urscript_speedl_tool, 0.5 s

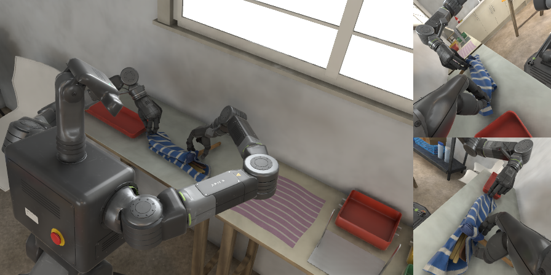R 31 927 1021, -8 99 -11, -79 0 61, 34, tips 15 22 125, 24 71 125, 6 71 125, -10 40 66, -21 39 59. L -161 932 1142, 6 100 -4, -75 7 66, 0, tips 13 -45 124, 25 -51 126, 7 -54 127, -10 -43 56, -22 -42 51. Base. Camera 1757, 4 64 77, 100 -7 0

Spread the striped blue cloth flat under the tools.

speedl(in_tool([0.000, 0.000, 0.000, 0.00, 0.00, 0.00]), a=5) # right
rq_move(211) # right
set_thumb([0.001, 0.019, 0.001]) # right
set_index([0.000, -0.015, 0.000]) # right
set_middle([-0.001, -0.019, 0.000]) # right
set_ring([0.000, 0.000, 0.000]) # right
set_little([0.000, 0.000, 0.000]) # right
speedl(in_tool([0.000, 0.000, 0.000, 0.00, 0.00, 0.00]), a=5) # left
rq_move(255) # left
set_thumb([0.000, 0.000, 0.000]) # left
set_index([0.000, 0.000, 0.000]) # left
set_middle([0.000, 0.000, 0.000]) # left
set_ring([0.000, 0.000, 0.000]) # left
set_little([0.000, 0.000, 0.000]) # left
set_base([0.000, 0.000, 0.000])
